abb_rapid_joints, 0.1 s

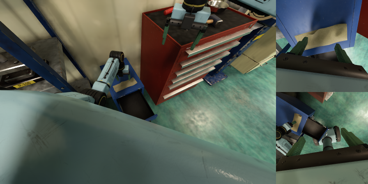R joints 97 10 -86 73 -85 97 -117, 499 -18 1044, 0 0 -100, 0 -100 0, 110. L joints 27 6 2 68 8 -96 16, 490 280 690, 0 -7 -100, 33 -94 6, 83. Torso joints 274. Camera 84 21 1289, 48 16 -87, 32 -95 0
T_ROB_R: MoveAbsJ [96.8,10.4,-85.8,73.2,-85.1,97.1,-116.7], vmax, fine, tool0;
T_ROB_R: g_MoveTo 110.0;
T_ROB_L: MoveAbsJ [27.0,5.8,1.6,68.0,8.4,-95.6,16.0], vmax, fine, tool0;
T_ROB_L: g_MoveTo 82.8;
Set_torso [274.0];

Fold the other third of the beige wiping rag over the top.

T_ROB_L: MoveAbsJ [26.6,4.3,2.8,69.0,5.5,-96.0,23.5], vmax, fine, tool0;
T_ROB_L: g_MoveTo 86.8;
